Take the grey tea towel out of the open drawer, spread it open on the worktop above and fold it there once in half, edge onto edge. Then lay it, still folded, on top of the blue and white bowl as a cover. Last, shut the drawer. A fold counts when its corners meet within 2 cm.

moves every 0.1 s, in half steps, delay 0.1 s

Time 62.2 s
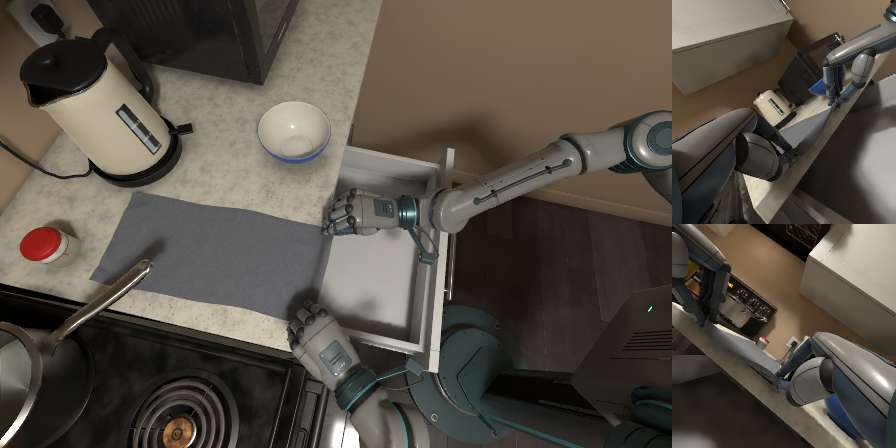C566 R504640310426567497433426497000t515542623i521554621m504549624r487547620l472549606e635600336 L495640269460579547551561440000t517454622i521439622m503450624r487451620l472449606e570623158

hold
R504490500 L504492499
R508478499 L508480499
R510466498 L512466497e506490493
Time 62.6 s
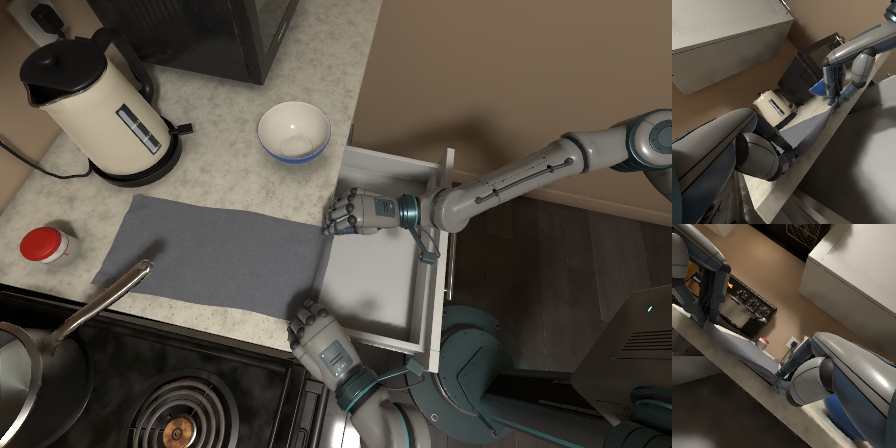C566 R505638309426567497433426497000t515542623i521554621m504549624r487547620l472549606e636598336 L496638269460579547551561440000t517454622i521439622m503450624r487451620l472449606e571623157

R512460497 L512460497
R511464500 L510466498
R508474499 L508474499
L504486499
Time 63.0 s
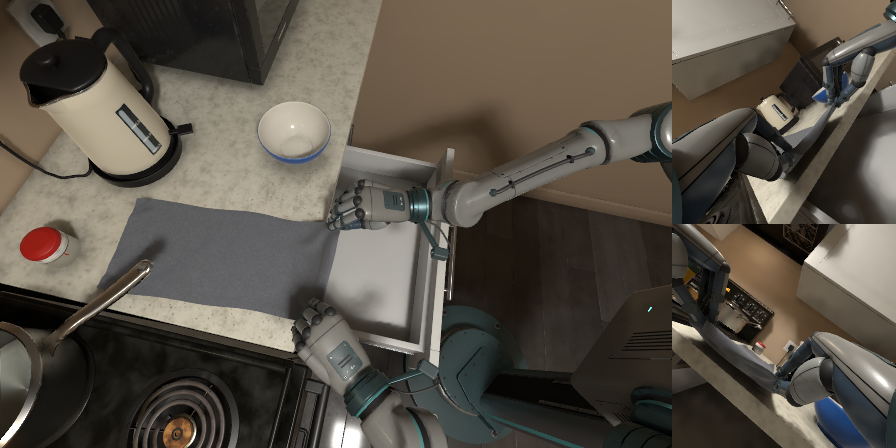C566 R507630309426567497433426497000t515542623i521554621m504549624r487547620l472549606e638592336 L498631268460579547551561440000t517454622i521439622m503450624r487451620l472449606e571621157

R500496500
hold
R500500500
hold
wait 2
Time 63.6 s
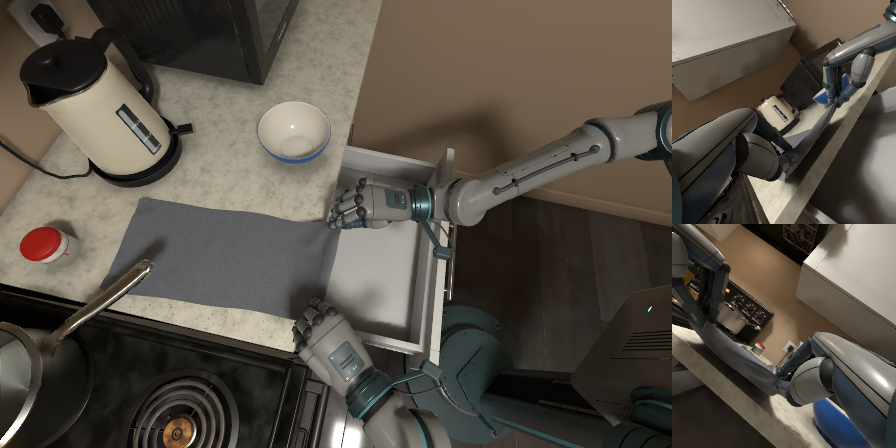C566 R507630309426567497433426497000t515542623i521554621m504549624r487547620l472549606e638591336 L498630268460579547551561440000t517454622i521439622m503451624r487451620l472449606e571621157

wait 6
R508492499 L506492500499500498500
R518484497 L516484498497502497500
R533472496499500503500 L531472496491504495500
R545462493 L541460494488506492500
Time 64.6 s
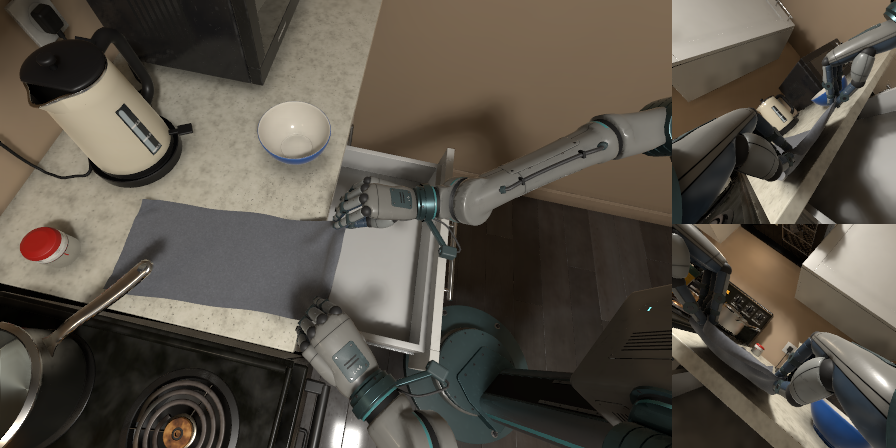C566 R511626308425566496434425497000t515542623i521554621m504549624r487547620l472549606e641587337 L502627268463581545552558437000t517454622i521439622m503451624r487451620l472449606e572621156

R553454492499498503500 L550450495487506490500
R559450492501498504500 L557446492487506490500
R561452491 L557448492490506491500
R559456492e554464511 L553452494493504494500
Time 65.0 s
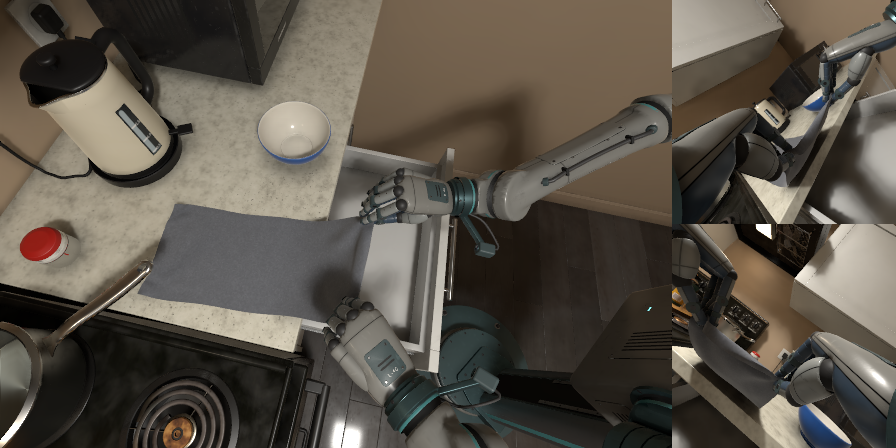C566 R524616306424564496436424496000t515542623i521554621m504549624r487547620l472549606e652577339 L514616266470587539552549430000t517454622i521439622m503451624r487451620l472449606e571619157

R553460492498498501500e553468509 L551458493
R549464493e548468502 L547464494497502499500
R543468496500500500500e544470497 L541468494
R537472496e538476498 L535474495
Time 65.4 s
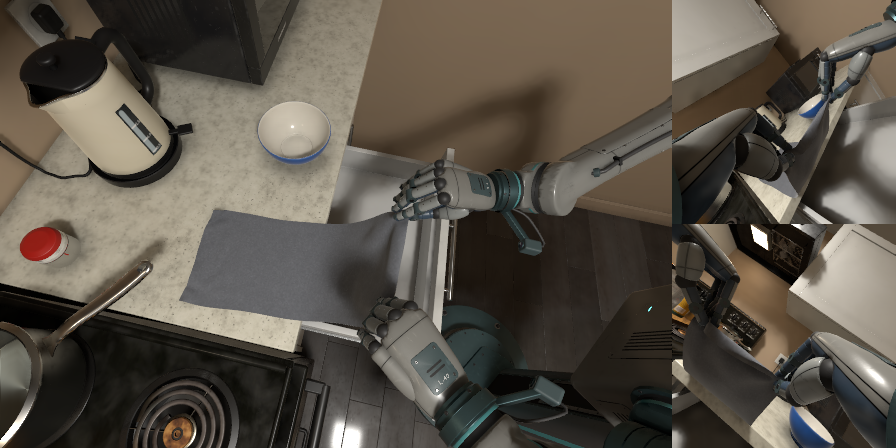C566 R535608305423564495436423496000t515542623i521554621m504549624r487547620l472549606e663571340 L524608265472588538552547429000t517454622i521439622m503451624r487451620l472449606e572619156

R526482496 L525482497
R516488498 L514488499
R506494500 L506494500
hold
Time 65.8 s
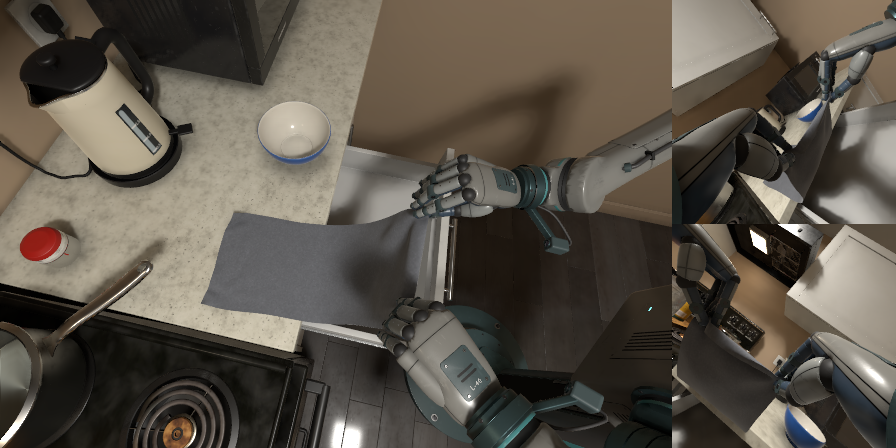C566 R539605304423564496436423496000t515542623i521553621m504549624r487547620l472549606e667568340 L528605264472588538552547429000t517454622i521439622m503451624r487451620l472449606e571619157

R500500500
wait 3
R502498499 L499496498
R505494496 L501490497
R508490493 L500482496
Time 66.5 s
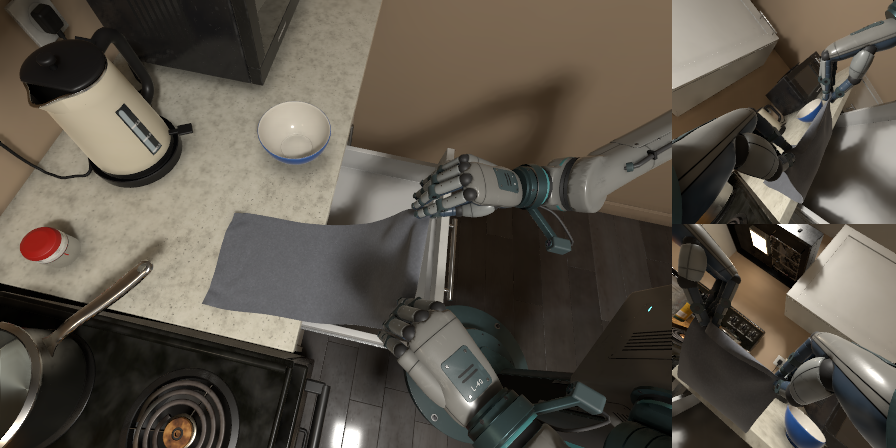C566 R539604304423564495436423496000t515542623i521553621m504549624r487547620l472549606e668567339 L528604264472588538552547429000t517454622i521439622m503451624r487451620l472449606e571619157

R512486491 L500474494
R513482489 L501466493
R514480488 L501464493
R514482488 L499466492
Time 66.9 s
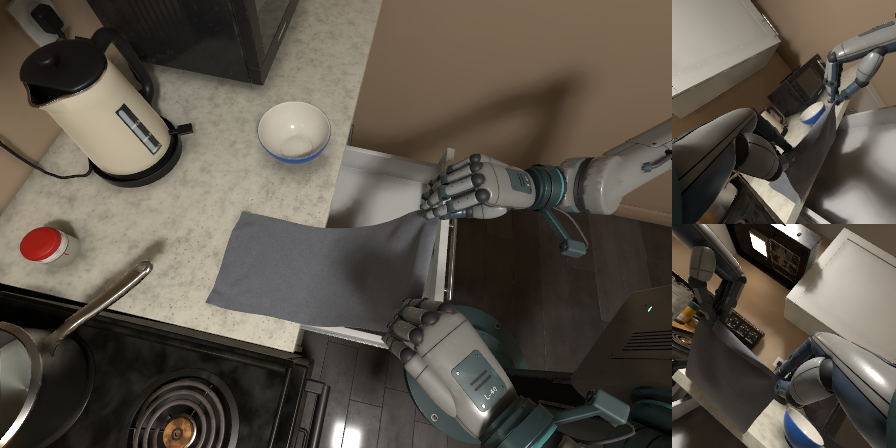C566 R542600301423564495436423496000t515542623i521554621m504549624r487547620l472549606e671564337 L528597263472588538552547429000t517454622i521439622m503451624r487451620l472449606e568618158

R513484489 L500470494
R510488492 L500478496
R505494496 L501488497
L499494498
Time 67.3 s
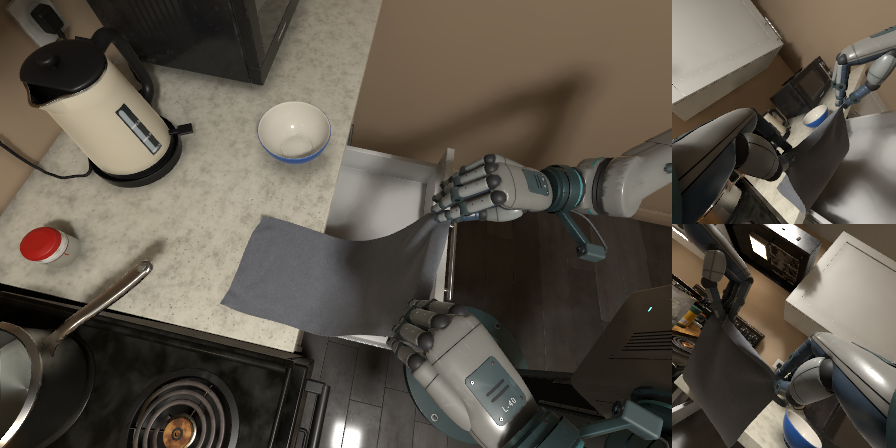C566 R544598299423564495436423496000t515542623i521554621m504549624r487547620l472549606e673562336 L528592262472588538552547429000t517454622i521439622m503451624r487451620l472449606e566616160

hold
R500500500
hold
hold
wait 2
